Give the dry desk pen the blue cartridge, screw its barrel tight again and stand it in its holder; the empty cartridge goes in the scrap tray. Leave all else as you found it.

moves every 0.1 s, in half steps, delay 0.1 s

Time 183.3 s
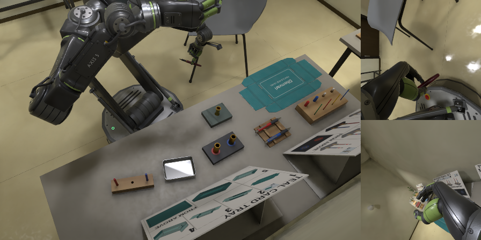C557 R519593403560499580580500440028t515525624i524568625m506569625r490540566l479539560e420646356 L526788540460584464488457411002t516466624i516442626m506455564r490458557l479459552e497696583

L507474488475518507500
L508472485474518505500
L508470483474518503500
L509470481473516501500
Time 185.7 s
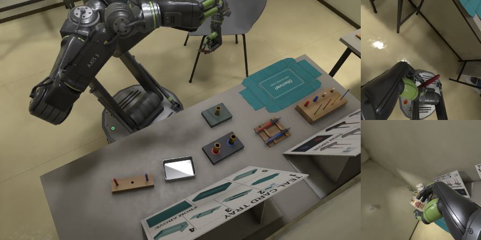C557 R519593403560499580580500440028t515525624i524568625m506569625r490540566l479539560e420646356 L538736509429543444435429527002t515466624i516442626m506455564r490458557l479459552e501681593

L514452467475512484500
L513452465474512482500
L515452463476510482500
L513452463476508482500e508514490
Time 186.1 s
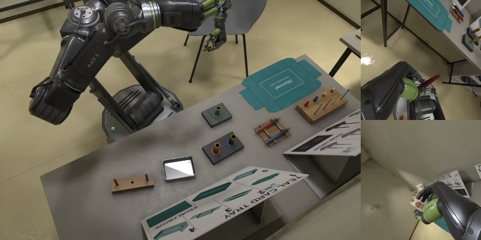C557 R519593403560499580580500440028t515525624i524568625m506569625r490540566l479539560e420646356 L541725502429542443430444545002t515466624i516442626m506455564r490458557l479459552e501684591

L512450461476506482500
L512448461476506482500
L512448460476504480500
L513448457476504480500
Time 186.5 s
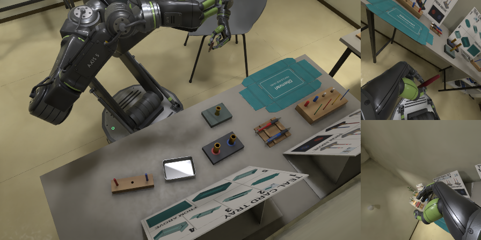C557 R519593403560499580580500440028t515525624i524568625m506569625r490540566l479539560e420646356 L544714493432542440427464558002t515466624i516442626m506455564r490458557l479459552e503688588

L515446455474500482500
L518444452474496482500
L518446445475494486500
L517452440477494492500
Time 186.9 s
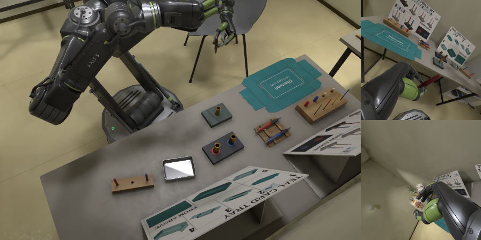C557 R519594403560500580580500440028t515525624i524568625m506569625r490540566l479539560e420646356 L548702483438539432423487563002t515466624i516442626m506455564r490458557l479459552e505694583

L516462436479492498500
L515470432482490503500
L509468427483492507500
L504466422484496509500
